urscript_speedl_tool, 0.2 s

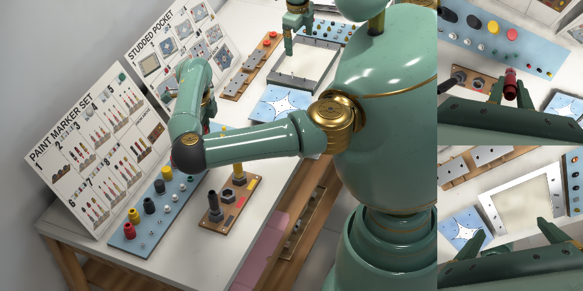R 112 1236 1710, 0 100 0, 58 0 81, 110. L -181 1235 1327, -1 100 1, 33 0 95, 25. Base. Camera 1379, -8 69 72, 99 11 0

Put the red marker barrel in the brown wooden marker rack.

speedl(in_tool([0.000, 0.000, 0.000, 0.00, 0.00, 0.00]), a=5) # right
rq_move(0) # right
speedl(in_tool([-0.097, -0.169, 0.002, 0.00, 0.00, 0.19]), a=5) # left
rq_move(254) # left
set_base([0.000, 0.000, 0.00])
